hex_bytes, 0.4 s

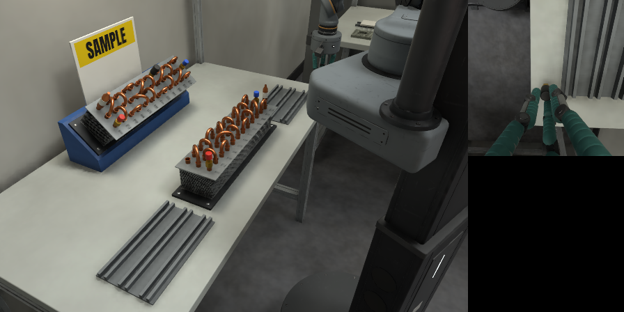R 320 620 1278, 1 100 0, -95 1 -30, 19. Base. Camera 678, 0 60 80, 100 0 0

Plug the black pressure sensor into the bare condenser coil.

87D924507800800800FFF800800800
